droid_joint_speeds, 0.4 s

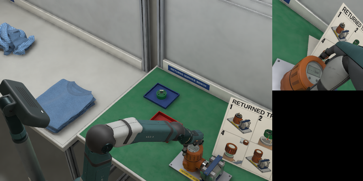R joints 16 4 122 18 0, 528 -121 147, 0 0 -100, 96 -29 0, 58, tips 12 -2 125, 17 97 126, 6 45 63. Torso joints 611. Base. Camera -387 -685 1570, 51 49 -71, 66 -75 -5

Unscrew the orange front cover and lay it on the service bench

[0.00, -0.01, -0.01, 0.01, 0.00, 0.28, 0.003, -0.015, -0.003, -0.003, 0.020, -0.003, 0.000, -0.001, 0.022, 0.000, 0.000, 0.000, 0.000]
